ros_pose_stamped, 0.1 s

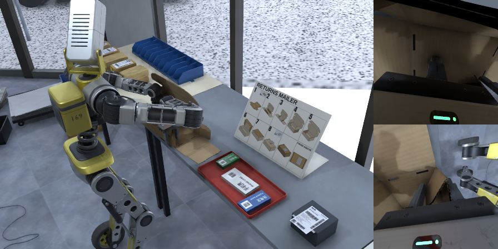R 346 -94 834, 0 0 -100, -100 -9 0, 51. L 404 56 816, 15 -16 -98, 0 -99 16, 0. Base. Camera -350 -1436 1948, 42 71 -57, 83 -55 -7
right_pose: {position: {x: 0.3458, y: -0.0940, z: 0.8343}, orientation: {x: -0.737, y: 0.676, z: 0.000, w: 0.001}}
right_gripper: {position: 0.0514}
left_pose: {position: {x: 0.4039, y: 0.0563, z: 0.8163}, orientation: {x: 0.994, y: 0.005, z: 0.074, w: 0.080}}
left_gripper: {position: 0.0000}
base: {forward: 0.0000, left: 0.0000, turn_left: 0.000}

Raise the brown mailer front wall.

right_pose: {position: {x: 0.3415, y: -0.0909, z: 0.8333}, orientation: {x: -0.736, y: 0.677, z: 0.000, w: 0.000}}
right_gripper: {position: 0.0484}
left_pose: {position: {x: 0.4009, y: 0.0572, z: 0.8073}, orientation: {x: 0.994, y: 0.005, z: 0.069, w: 0.079}}
left_gripper: {position: 0.0051}
